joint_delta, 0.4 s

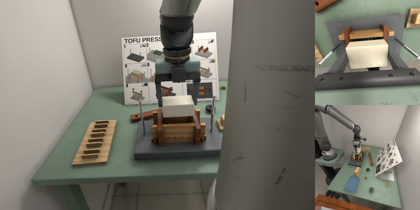R joints 11 3 17 118 -2 58 7, 425 34 905, 0 -1 -100, -1 -100 1, 88. Torso joints 356. Base. Camera -23 82 1156, 87 2 -50, -1 -100 -6

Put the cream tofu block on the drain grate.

R499499500515500487500498
